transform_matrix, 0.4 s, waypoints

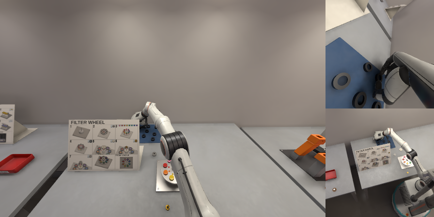R 842 348 4, 34 -6 -94, 17 99 0, 12, tips 24 43 154, 25 90 155, 9 61 101, -14 57 90, -30 56 81. Base. Camera 34 155 629, 88 -2 -47, -3 -100 0
matrix: -0.926 0.168 0.338 0.842 0.157 0.986 -0.060 0.348 -0.343 -0.002 -0.939 0.004; gripper: 0.012; thumb: 0.024 0.043 0.154; index: 0.025 0.090 0.155; middle: 0.009 0.061 0.101; ring: -0.014 0.057 0.090; little: -0.030 0.056 0.081
base: 0.000 0.000 0.000

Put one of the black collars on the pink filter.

matrix: -0.926 0.168 0.339 0.842 0.156 0.986 -0.061 0.347 -0.345 -0.003 -0.939 0.014; gripper: 0.008; thumb: 0.024 0.044 0.154; index: 0.025 0.088 0.156; middle: 0.009 0.061 0.094; ring: -0.014 0.058 0.084; little: -0.030 0.058 0.076
base: 0.000 -0.001 0.000
